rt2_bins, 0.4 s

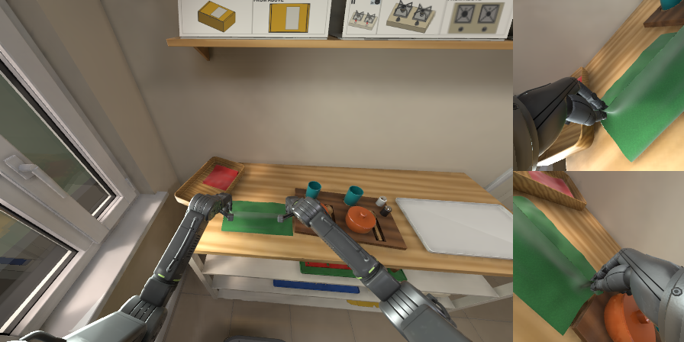R 553 -97 931, 9 2 -100, 98 16 9, 0, tips 10 35 106, 17 41 105, 2 42 107, -9 36 47, -18 35 43. L 548 151 935, 10 -2 -99, -98 18 -10, 0, tips 12 -35 105, 21 -40 105, 5 -43 105, -8 -36 47, -18 -35 43. Base. Head 4 42. Camera 137 5 1528, 74 5 -67, 7 -100 0

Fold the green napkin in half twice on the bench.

0 156 130 110 125 149 130 255 128 128 128 128 128 128 128 128 128 128 128 128 128 128 128 157 130 110 132 148 136 255 128 128 128 128 128 128 128 128 128 128 128 128 128 128 128 128 128 128 128 128
